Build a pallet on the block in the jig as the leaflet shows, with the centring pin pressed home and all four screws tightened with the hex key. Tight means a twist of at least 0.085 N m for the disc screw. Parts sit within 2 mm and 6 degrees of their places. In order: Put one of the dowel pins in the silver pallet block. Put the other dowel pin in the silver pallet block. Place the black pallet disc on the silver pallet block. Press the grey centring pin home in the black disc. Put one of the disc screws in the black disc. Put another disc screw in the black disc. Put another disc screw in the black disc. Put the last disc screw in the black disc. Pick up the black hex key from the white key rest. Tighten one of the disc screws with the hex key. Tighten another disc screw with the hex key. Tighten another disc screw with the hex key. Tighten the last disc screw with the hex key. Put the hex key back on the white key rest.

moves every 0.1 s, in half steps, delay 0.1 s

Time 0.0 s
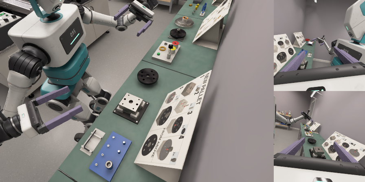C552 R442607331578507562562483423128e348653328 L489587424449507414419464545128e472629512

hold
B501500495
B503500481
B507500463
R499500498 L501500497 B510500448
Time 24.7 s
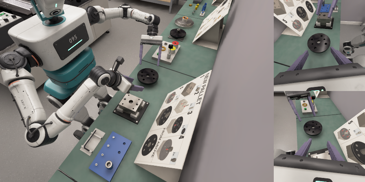C552 R502642377549573548569501428069e415624303 L520652425490571431401500514100e479616529

R528514532501462499500
R528518529501462499509 L500502500
R526522528501462499500 L500502500
R523526528500462497508
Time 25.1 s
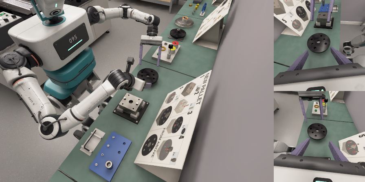C552 R509645384534572561587501451087e424624310 L520653425490571431401500514100e479616529

R525528526500462497500 L500502500
R522528524500464497505 L500502500
R516524518500472497500 L500504500
R512518514501480499500 L499502499
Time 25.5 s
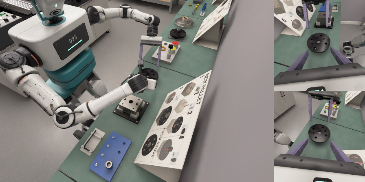C552 R513650389517571568597501474101e435623321 L520653425490571431401500514100e479616529

R506510506500490500500
hold
hold
hold
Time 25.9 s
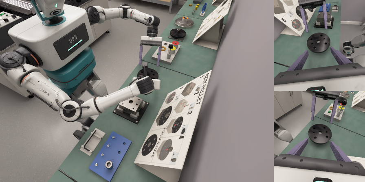C552 R515654392509571570599501487100e438622326 L520653425490571431401500514100e479616529

hold
hold
R500520503 L500520497
R502540507 L498538493499498501500
R502542510 L498542490
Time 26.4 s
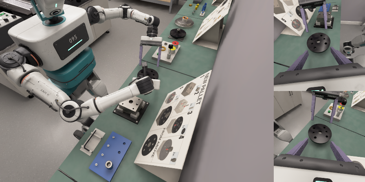C552 R515655392509571570599500487100e438622326 L520655424490571431401500514100e479617529

R502530510 L500530489
R502516513 L498516487
R503506514 L498506484
R502502513 L498500484
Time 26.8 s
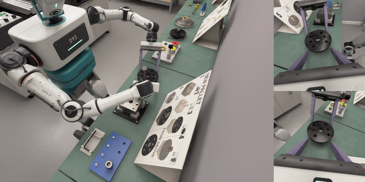C552 R516662394509571570599500487100e438625327 L519662422490571430401499513100e479620528

R500500511 L500500489
R502500513 L497500489
R503498517 L497500486499500499500
L497498486
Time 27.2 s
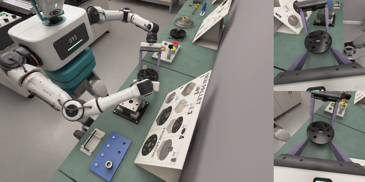C552 R516662396509571570599500486102e438625328 L519662420491571431401499513102e480621526

hold
hold
R499484516 L494484486
R499468513 L494468483496502502500
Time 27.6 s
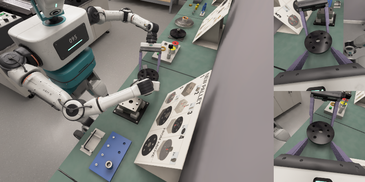C552 R516662396509572569599501486103e439625328 L520662420491572431401500513102e480621526

R493450507504506498500 L492452476496508502500
R486440500504512498500 L491444469497514500500
R481436491504516498500 L488440458496518499500
R478440482504518498500 L485444449494520500500
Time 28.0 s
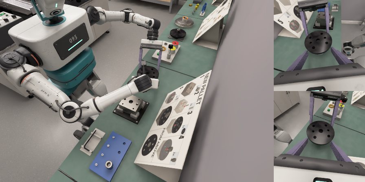C552 R515655394512572568598501481103e437623324 L519654418488572432402500517103e484621523

R474452472506518497500 L479454441496522502500
R471464464506518497500 L476468433496522502500
R468478458504518498500 L471482426496522502500
R466486457504516498500 L470490424496520502500
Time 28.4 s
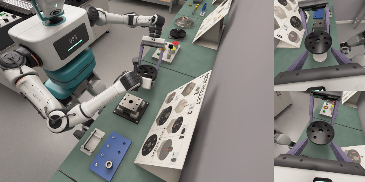C552 R509646385523572565594500467103e428622313 L517645408478572434405500531103e492624510

R468490456506516497500 L468494423496520502500
R468492456506516497500 L467496424494520503500
R468494456504516498500 L466496423494520503500
R468494456504516498500 L466496423496520502500
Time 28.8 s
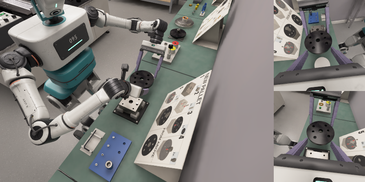C552 R501644372532572561589500454103e415623303 L512644394469572438410500544103e499626496

R469494454504516498500 L466494423496520502500
R471494455504516498500 L466496423496520502500
R471494455503516497500 L466496423496520502500
R471492455504516496500 L464496424496520502500
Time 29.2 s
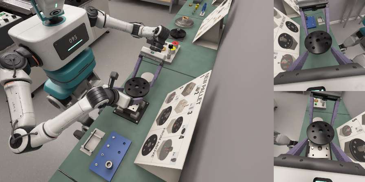C552 R493645360539572557582500443103e402623296 L507644380461572443417499555103e503626480

R474496461504516496500 L466500429496520502500
R478502468503514497500 L469504437496518502500
R488512480503508497500 L475512454496512502500
R498518496 L480518472
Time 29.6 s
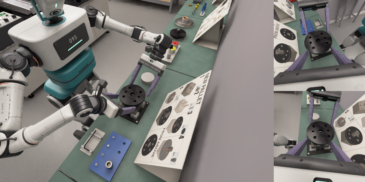C552 R486645349546572551574500433103e388622292 L503645367454572448425499566103e504624465

R503512506 L484512485
hold
hold
hold
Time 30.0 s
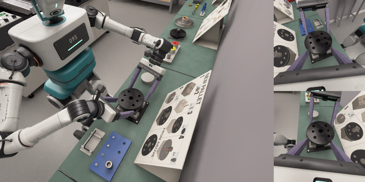C552 R485649347547572551573500432103e385623292 L502648365454572449425500567103e503625463

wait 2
R506496511504498498500 L486500492497502503500
R505500513 L486504492
R505504513 L486506492497500503500
R505504513 L486506492
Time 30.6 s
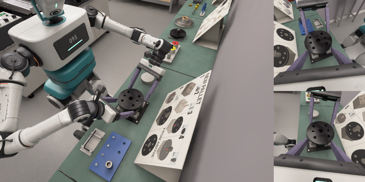C552 R485650347547572551573501432103e385623292 L501649365453572449425499566103e503626464

R507504513 L487508490
R507504513 L488508492
R507502513
hold
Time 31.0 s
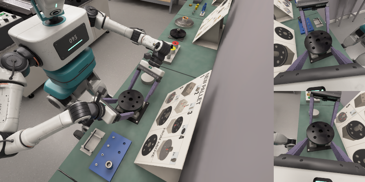C552 R485651347546572551574501432103e384624292 L501651365454572449425499566103e502627464

R506494511
hold
L487496490
R506498511 L487500490
R506502511 L487504490
R506504511 L487506490
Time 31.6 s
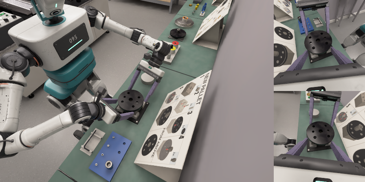C552 R485652347546572551574501432103e384624292 L501652365454572449425499566103e502627464

R507504513 L488504489
R507500513503498497500 L490502490
hold
hold
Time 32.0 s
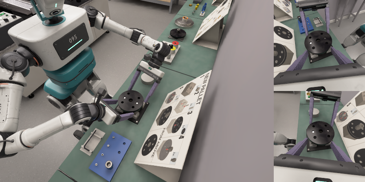C552 R485653347546572551574501432103e384624292 L501653365453572448425499566103e502628464

R499498501503498497507 L499502501497502503510
R490496490503500497500 L509496514497500503507
R484482482501508499500 L519474521496492502500
R484468476500516500507 L522448526493482502485
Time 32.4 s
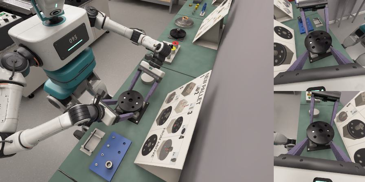C552 R484653346547571552574501432100e382624292 L502653366452571448425498566100e502628466

R489456468500524500500 L515438548492472503500
R490454455500532500489 L510442570492468506460
R494468439500536500500 L502450585490468504460
R500484425500536500491 L496460588490468504460
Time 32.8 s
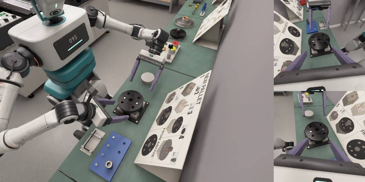C552 R481645339556571543561501420099e374618290 L505641376462567436414500551112e502628481

R501494418500534500500 L496472574493474504460
R501496415500534500491 L497480552496484504468
R502498414500536500500 L499488527497492503500
R502498414499536499492
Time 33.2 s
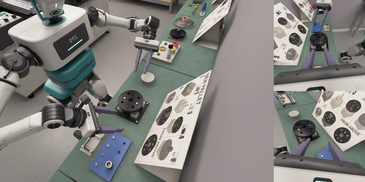C552 R481642322565571527538501407081e366613289 L505634392475562426406501533040e495627503

R499498414499536499500
R496500414500536500491
R492504418500536500500
R487510421497536500492
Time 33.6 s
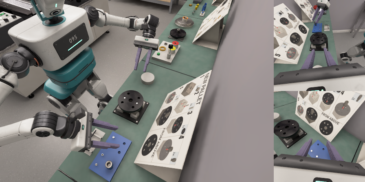C552 R481642303570571508511501401064e360610289 L505633393475561425405500532040e495627505

R481516424497536500500
R479520433500532500496
R480520445500526500500
R484516462500520500500
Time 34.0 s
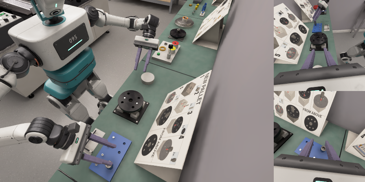C552 R477645287570571490485500401052e355607290 L505633393475561425405500532040e495627505

R491508480
hold
hold
hold
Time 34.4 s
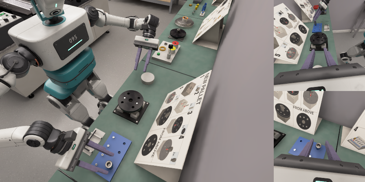C552 R475647282569571484477500403052e353606290 L505634393475561425405500532040e495627505

R501520501499500501493
R500540500499500501488
R500546500
R500540500
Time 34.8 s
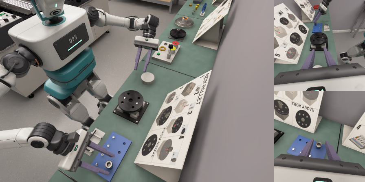C552 R475653282568571483477500403052e354607290 L505634393475561425405500532040e495627505

R500522500
R499508501
hold
R500500500500500500460
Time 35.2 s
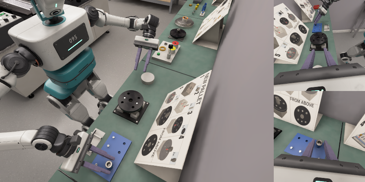C552 R475657282568571483477500403040e353608291 L505633393475561425405500532040e495627505

hold
hold
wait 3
R501476501
R502450507
